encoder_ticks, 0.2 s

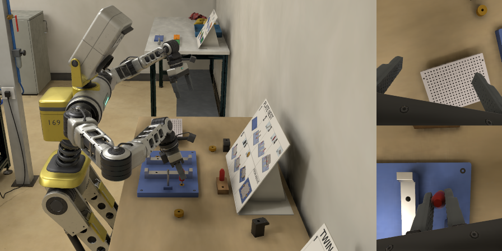R joints 85 61 -87 130 -110 79 58, 402 -193 65, 34 8 -94, 22 -98 0, 18. L joints 72 73 -43 114 -87 100 11, 415 317 203, 30 -16 -94, -48 -88 0, 110. Torso joints 380. Base. Camera 393 -1592 869, 2 92 -40, 100 -2 1
3012,2738,1058,3531,794,2952,2714,18,2862,2873,1564,3348,1059,3181,2174,110,380,0,0,2048

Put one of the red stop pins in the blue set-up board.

3001,2741,1053,3532,780,2941,2715,1,2862,2873,1564,3348,1059,3181,2174,110,380,0,0,2048
